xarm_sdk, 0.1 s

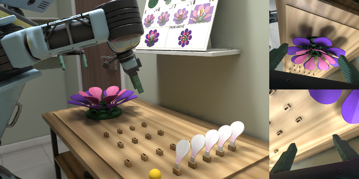R 515 -219 158, 30 -13 -95, 37 93 -1, 80. L 401 203 225, 2 -44 -90, 100 8 -2, 110. Base. Camera 3 -1014 351, 52 83 -21, 84 -53 -4
right.set_servo_cartesian([514.7, -218.6, 157.7, -179.5, 19.1, 158.7])
right.set_gripper_position(614)
left.set_servo_cartesian([401.0, 203.2, 225.1, -178.9, 26.4, 95.2])
left.set_gripper_position(850)
base.move(0.0, 0.0, 0.0)

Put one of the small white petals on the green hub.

right.set_servo_cartesian([510.5, -283.1, 157.7, -179.4, 17.8, 162.0])
left.set_servo_cartesian([400.7, 203.0, 225.1, -178.9, 26.3, 95.2])
base.move(-0.1, -0.1, 0.0)
